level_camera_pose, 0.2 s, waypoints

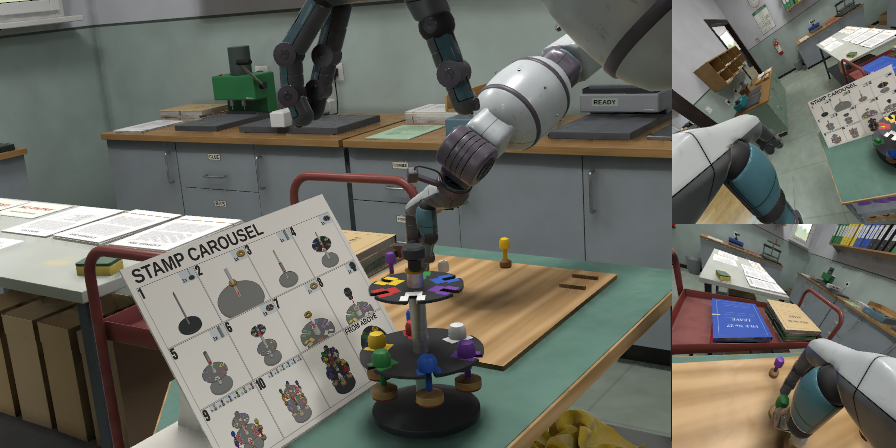R 110 524 1701, -17 98 -5, -27 0 96, 9, tips 22 37 153, 23 79 155, 9 54 92. L 32 101 817, 0 100 0, 93 0 -37, 119, tips 21 14 152, 30 -130 154, 6 -130 154. Base. Camera 590, -2 25 97, 100 10 0
R528631675483598495473500596009t500500500i500500500m500500500 L508525454500600500593500463119t500500500i500500500m500500500 B500500500

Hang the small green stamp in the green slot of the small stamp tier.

R528631675483598495473500596006t500505499i500495499m500500497
